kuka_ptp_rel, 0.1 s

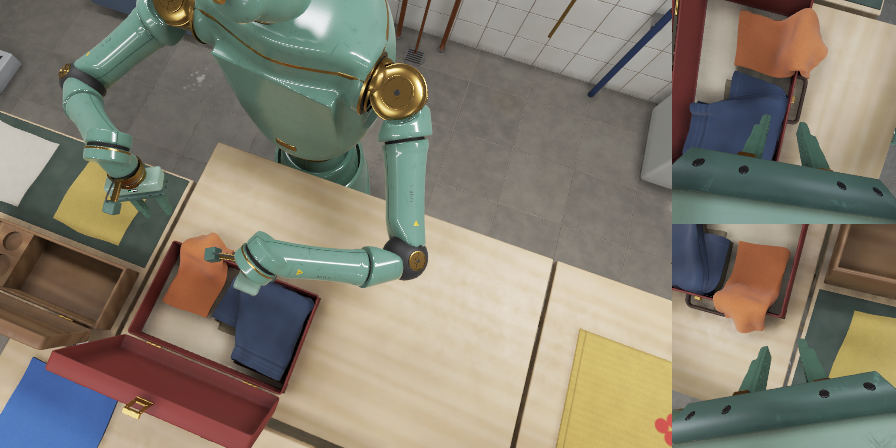R joints 64 42 -50 122 111 -124 76, 462 -157 148, 20 19 -96, 56 -83 -5, 38. L joints 69 32 -52 108 117 -125 24, 483 107 152, 5 -27 -96, -99 -10 -3, 38. Torso joints 285. Base. Camera 552 346 1060, -26 -13 -96, -46 89 0

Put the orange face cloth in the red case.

R: PTP_REL {A1 0.11, A2 -1.81, A3 0.64, A4 -2.90, A5 0.81, A6 -1.00, A7 -4.59}
L: PTP_REL {A1 -0.23, A2 -1.71, A3 0.85, A4 -2.87, A5 -0.67, A6 0.71, A7 -2.21}
